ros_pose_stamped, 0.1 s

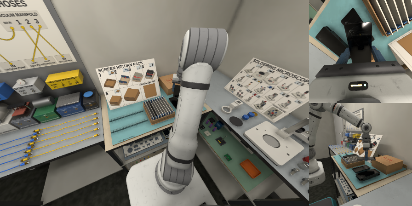R 482 -281 119, 0 0 -100, 56 83 0, 67. Base. Head -23 46. Camera -2 119 612, 64 -27 -72, -39 -92 0
pose: {position: {x: 0.4822, y: -0.2808, z: 0.1191}, orientation: {x: -0.290, y: -0.957, z: -0.001, w: 0.000}}
gripper: {position: 0.0670}
base: {forward: 0.0000, left: 0.0000, turn_left: 0.000}
head: {pan: -0.399, tilt: 0.809}

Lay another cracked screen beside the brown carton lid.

pose: {position: {x: 0.4980, y: -0.2874, z: 0.1189}, orientation: {x: -0.369, y: -0.930, z: -0.001, w: 0.000}}
gripper: {position: 0.0612}
